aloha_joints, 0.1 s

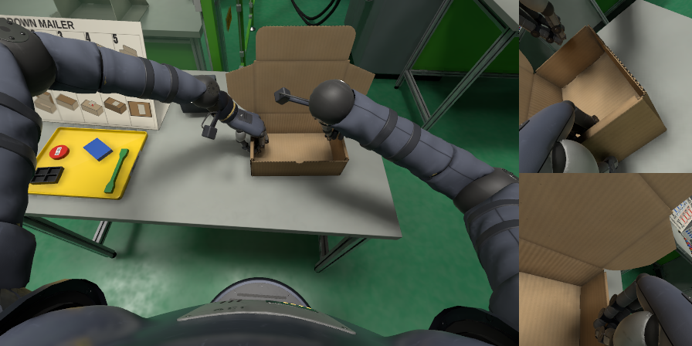R joints 56 30 -63 112 23 -113 78, 528 -153 921, -2 -14 -99, 91 -41 4, 0, tips 14 45 123, 20 53 126, 4 50 125, -13 51 121, -28 53 109. L joints 96 24 -130 82 -33 30 111, 540 54 831, 0 0 -100, -6 100 0, 5, tips 15 -40 122, 21 -60 125, 4 -60 124, -12 -61 122, -27 -60 109. Torso joints 684. Camera 118 4 1381, 52 3 -85, 6 -100 0
[1.678, 0.422, -2.272, 1.433, -0.573, 0.517, 1.933, 0.05, 0.015, -0.040, 0.122, 0.021, -0.060, 0.125, 0.004, -0.060, 0.124, -0.012, -0.061, 0.122, -0.027, -0.060, 0.109, 0.973, 0.519, -1.098, 1.959, 0.395, -1.975, 1.359, 0.00, 0.014, 0.045, 0.123, 0.020, 0.053, 0.126, 0.004, 0.050, 0.125, -0.013, 0.051, 0.121, -0.028, 0.053, 0.109, 0.684]

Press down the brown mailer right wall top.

[1.671, 0.421, -2.273, 1.426, -0.573, 0.517, 1.931, 0.00, 0.016, -0.048, 0.119, 0.020, -0.055, 0.123, 0.004, -0.057, 0.123, -0.012, -0.059, 0.121, -0.027, -0.059, 0.109, 0.959, 0.581, -1.074, 1.937, 0.411, -1.942, 1.319, 0.00, 0.017, 0.059, 0.117, 0.020, 0.043, 0.122, 0.004, 0.047, 0.123, -0.013, 0.051, 0.121, -0.028, 0.054, 0.109, 0.684]
